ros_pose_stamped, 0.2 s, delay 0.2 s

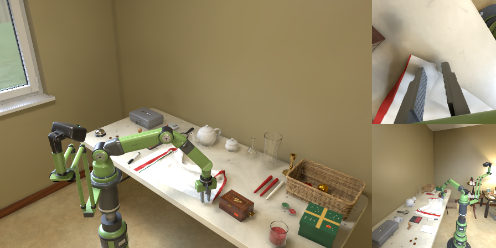R 519 8 9, 0 0 -100, -96 -29 0, 26. Camera 363 -1301 1153, 3 89 -45, 100 -4 0
pose: {position: {x: 0.5193, y: 0.0085, z: 0.0093}, orientation: {x: 0.803, y: -0.596, z: 0.000, w: 0.001}}
gripper: {position: 0.0259}

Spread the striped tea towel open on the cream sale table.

pose: {position: {x: 0.5242, y: 0.0096, z: -0.0010}, orientation: {x: 0.804, y: -0.595, z: 0.001, w: 0.000}}
gripper: {position: 0.0129}
